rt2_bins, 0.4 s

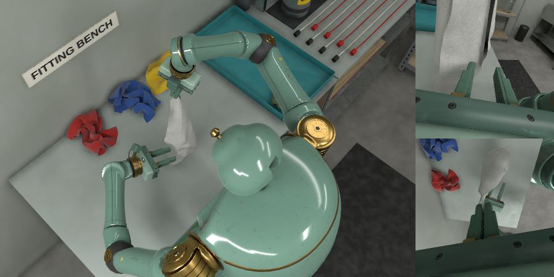R 462 -63 1264, 18 9 -98, -95 -25 -20, 2. L 451 -2 965, -27 -92 -28, -96 29 0, 31. Base. Camera -127 427 2330, 34 -36 -87, -73 -69 1

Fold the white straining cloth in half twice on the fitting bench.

0 128 128 128 128 128 128 255 122 109 121 127 128 127 188 128 128 128
